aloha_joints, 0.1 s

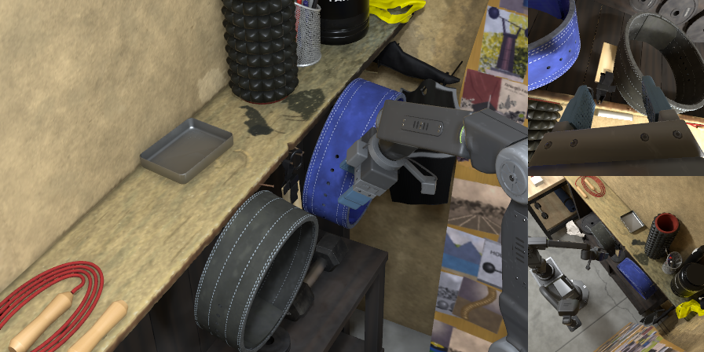R joints 31 4 110 31 40 -78, 382 -204 1094, 59 4 -81, -39 89 -24, 66. Camera -121 852 2031, 43 -66 -62, -86 -50 -6
[0.535, 0.065, 1.918, 0.541, 0.692, -1.361, 0.70]

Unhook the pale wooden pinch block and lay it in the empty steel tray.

[0.557, 0.146, 1.901, 0.695, 0.596, -1.271, 0.70]
